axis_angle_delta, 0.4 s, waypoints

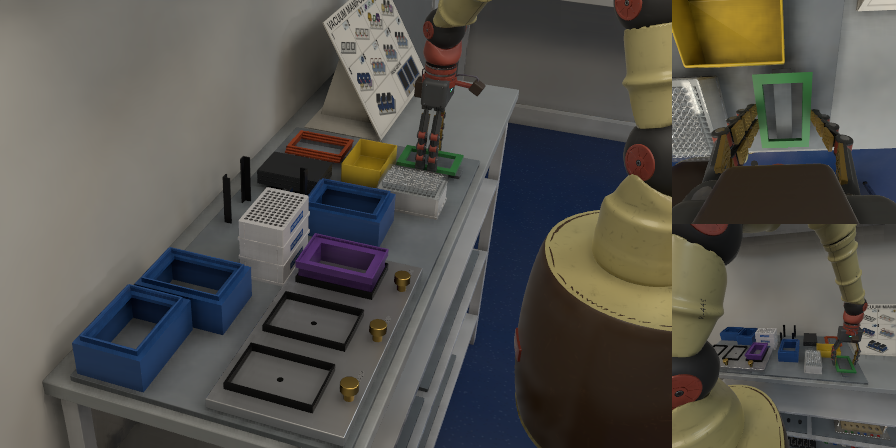R 349 -502 915, 0 0 -100, -25 -97 0, 85. Base. Camera 443 1133 1752, 5 -84 -53, -100 -8 3

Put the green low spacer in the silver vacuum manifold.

position: 0.1 0.1 3.0; rotation: -0.70 -0.68 -0.22 0.1; gripper: 7.8
base: 0.0 0.0 0.0
